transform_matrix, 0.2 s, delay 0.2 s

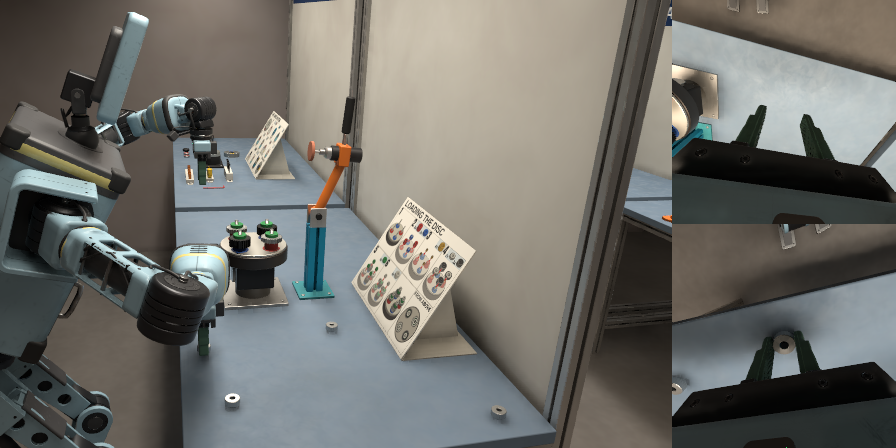R 335 -247 21, 0 0 -100, 13 99 0, 29. L 445 327 254, 0 -1 -100, 13 99 -1, 48. Base. Camera 118 -1413 719, 39 86 -32, 92 -39 6
right matrix: -0.991 0.133 -0.003 0.335 0.132 0.991 0.004 -0.247 0.003 0.004 -1.000 0.021; gripper: 0.029
left matrix: -0.992 0.129 0.005 0.445 0.129 0.992 -0.007 0.327 -0.006 -0.006 -1.000 0.254; gripper: 0.048
base: 0.000 0.000 0.000

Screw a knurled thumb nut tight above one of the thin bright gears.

right matrix: -0.991 0.133 -0.002 0.336 0.133 0.991 0.004 -0.246 0.003 0.003 -1.000 0.083; gripper: 0.000
